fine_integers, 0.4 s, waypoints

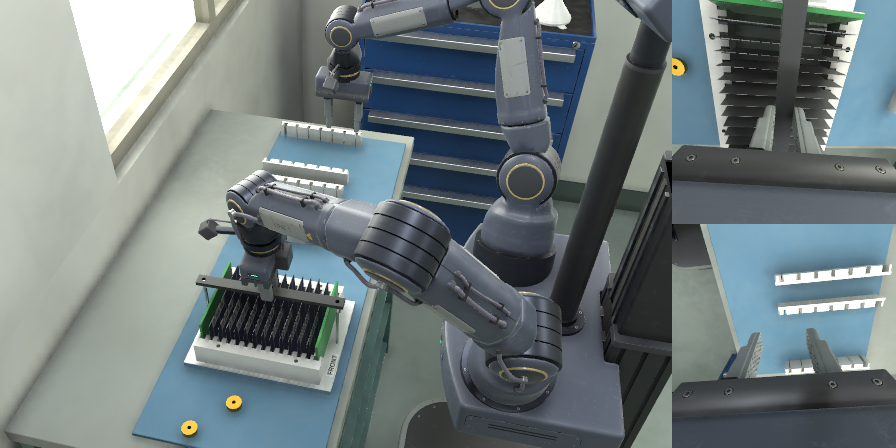R 452 -328 180, 0 0 -100, 100 -1 0, 50. L 485 128 139, 0 -9 -100, 0 -100 9, 20. Base. Camera 197 908 1058, 16 -72 -68, -98 -22 0
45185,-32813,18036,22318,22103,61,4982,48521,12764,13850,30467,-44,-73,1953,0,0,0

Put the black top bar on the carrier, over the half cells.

45176,-32820,18031,22317,22104,59,4982,48505,12723,11535,30465,-47,-61,0,3,12,3
